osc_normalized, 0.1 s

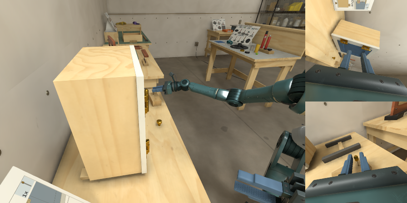R -15 -920 80, 42 -87 -24, -90 -43 1, 21. L 486 -342 243, 8 -99 -10, 5 -10 99, 30. Base. Camera 753 -391 570, -69 -49 -53, -58 82 0

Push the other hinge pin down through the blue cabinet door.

[0.000, 0.000, 0.000, 0.000, 0.000, 0.000, 1.00, 0.000, 0.000, 0.000, 0.000, 0.000, 0.000, 0.45, 0.000, 0.000, 0.000]
